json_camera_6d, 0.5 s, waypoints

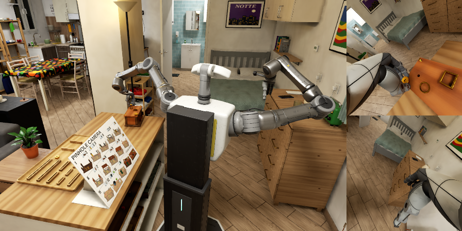R 607 -134 1428, 0 91 42, 49 -37 79, 104, tips 9 -10 133, 25 112 135, 7 113 135, -11 113 131. L -363 -94 1832, 0 90 43, -51 37 -77, 16, tips 16 -35 134, 26 -66 135, 6 -67 135, -11 -46 60. Base. Camera 808, 0 -91 -42
{"right": {"position": [0.607, -0.134, 1.428], "rotation": [-0.872, -0.210, 0.442, 0.489, -0.366, 0.792], "gripper": 0.104, "thumb": [0.009, -0.010, 0.133], "index": [0.025, 0.112, 0.135], "middle": [0.007, 0.113, 0.135], "ring": [-0.011, 0.113, 0.131]}, "left": {"position": [-0.363, -0.094, 1.832], "rotation": [0.858, 0.223, -0.463, -0.514, 0.368, -0.775], "gripper": 0.016, "thumb": [0.016, -0.035, 0.134], "index": [0.026, -0.066, 0.135], "middle": [0.006, -0.067, 0.135], "ring": [-0.011, -0.046, 0.060]}, "base": [0.000, 0.000, 0.000]}

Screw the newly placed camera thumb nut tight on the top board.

{"right": {"position": [0.607, -0.134, 1.428], "rotation": [-0.872, -0.210, 0.442, 0.490, -0.366, 0.791], "gripper": 0.104, "thumb": [0.009, -0.010, 0.133], "index": [0.025, 0.112, 0.135], "middle": [0.007, 0.113, 0.135], "ring": [-0.011, 0.113, 0.131]}, "left": {"position": [-0.362, -0.096, 1.830], "rotation": [0.854, 0.222, -0.471, -0.520, 0.365, -0.772], "gripper": 0.001, "thumb": [0.016, -0.044, 0.131], "index": [0.025, -0.062, 0.134], "middle": [0.006, -0.063, 0.133], "ring": [-0.011, -0.046, 0.060]}, "base": [0.000, 0.000, 0.000]}
